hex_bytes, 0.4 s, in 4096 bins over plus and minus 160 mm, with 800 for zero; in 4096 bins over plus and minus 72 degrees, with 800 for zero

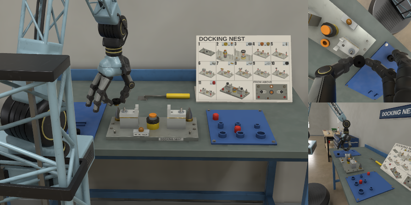R -151 625 1468, -1 100 0, -85 -1 -53, 27, tips 0 -27 176, 30 95 176, 0 23 178, -30 97 176. Base. Camera 750, 0 40 92, 100 1 0

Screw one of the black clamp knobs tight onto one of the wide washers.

8806FB84D805802754EB8800800800800800800800800800800800800800800800
